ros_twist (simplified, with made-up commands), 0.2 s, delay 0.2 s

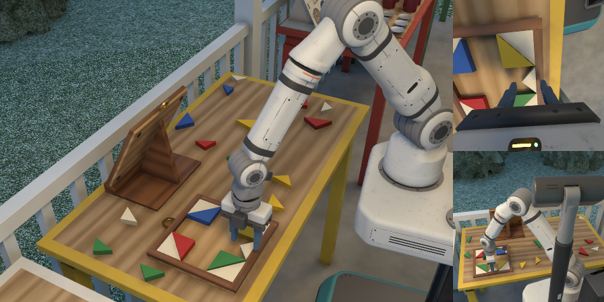R 406 326 54, 0 0 -100, -99 13 0, 49. Base. Camera 142 1140 960, 29 -75 -60, -94 -35 -1

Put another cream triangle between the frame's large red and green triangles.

twist: {linear: {x: 0.000, y: 0.000, z: 0.019}, angular: {x: 0.00, y: 0.00, z: 0.00}}
gripper: {position: 0.049}
cmd_vel: {linear: {x: 0.000, y: 0.000}, angular: {z: 0.00}}
